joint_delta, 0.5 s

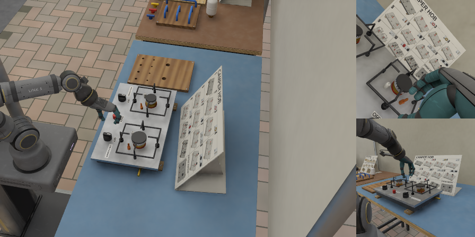R joints -54 -31 -24 126 -39 53 45, 379 88 170, 3 0 -100, 100 0 3, 35, tips 13 14 105, 20 61 106, 5 62 105. Torso joints 462. Base. Camera 750 -765 1229, -9 65 -76, 99 17 3

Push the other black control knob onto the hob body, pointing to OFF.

R492601429496522396478472t500513500i500483500m500484500 B500500500
